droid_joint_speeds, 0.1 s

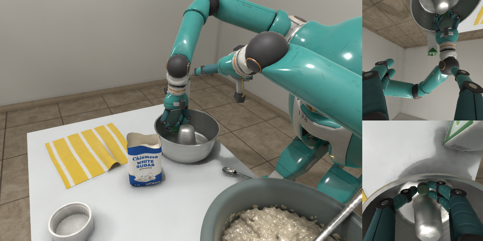R joints -54 143 59 99 -76 57 43, 482 -298 45, -1 -3 -100, -100 -4 1, 19, tips 0 -19 145, 12 16 147, -12 18 146. L joints 107 42 -59 96 -56 54 46, 429 -152 298, -29 -81 -51, 93 -36 4, 117, tips 0 68 146, 12 -66 147, -12 -66 147. Torso joints 380. Camera 837 320 531, -44 -72 -54, -87 49 6

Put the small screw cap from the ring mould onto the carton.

[0.32, -0.16, 0.06, 0.07, 0.17, 0.34, -0.08, 0.96, 0.000, 0.000, 0.000, 0.000, 0.000, 0.000, 0.000, 0.000, 0.000, 0.00, 0.00, 0.00, 0.00, 0.00, 0.00, 0.00, 0.12, 0.000, 0.037, 0.002, 0.000, -0.042, 0.002, 0.000, -0.042, 0.002, 0.000]
